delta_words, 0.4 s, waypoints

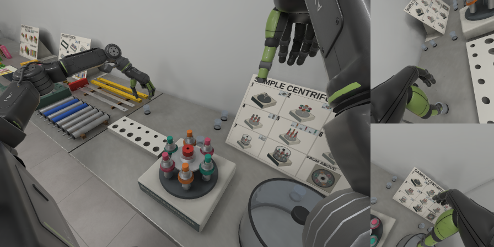R 168 128 329, 0 100 0, 67 0 74, 96, tips 15 -12 123, 21 106 124, 4 106 125, -13 107 122, -28 104 102. L -213 422 747, 0 100 -1, -100 1 9, 48, tips 15 -15 125, 24 -78 125, 7 -79 126, -10 -40 66, -22 -40 59. Base. Camera 550, -2 62 78, 100 3 0

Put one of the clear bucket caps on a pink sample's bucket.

R right 0 L left 8 down 60 away 41 tipaway 0 close 1t500500500i500500500m500500500r500500499l500500500 B500500500
